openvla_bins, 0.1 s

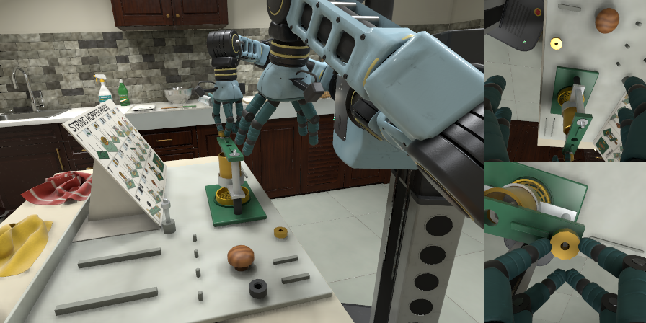R -35 -89 786, 6 94 33, -48 -27 83, 24, tips 18 -20 130, 19 20 131, -19 6 130, -19 -6 130. L 64 -42 509, -6 84 54, -93 15 -33, 112, tips 18 66 131, 19 -66 131, -19 -67 131, -19 66 131. Base. Camera 377, -4 -94 -34

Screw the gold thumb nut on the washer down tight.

128 128 127 129 141 134 20 128 129 128 128 128 128 128 128 128 128 128 128 128 128 128 128 128 128 255 128 128 128 128 128 128 128 128 128 128 128 128 128 128 128
